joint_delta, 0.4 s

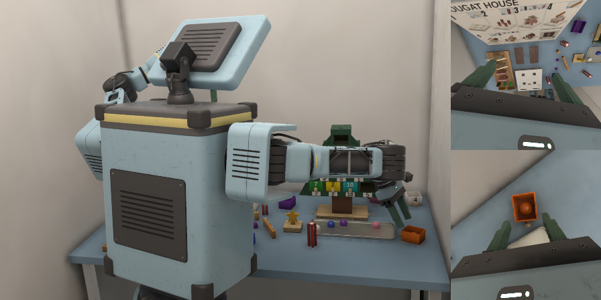R joints 84 41 -96 68 -116 87 -54, 535 -428 64, -3 -44 -90, -100 7 0, 62. L joints 120 44 -88 82 -76 110 -139, 480 296 415, 0 0 -100, 0 -100 0, 110. Torso joints 517. Base. Camera -937 -794 765, 78 55 -28, 55 -83 -8

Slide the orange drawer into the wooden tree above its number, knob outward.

R476475496449496487521500 B500500500
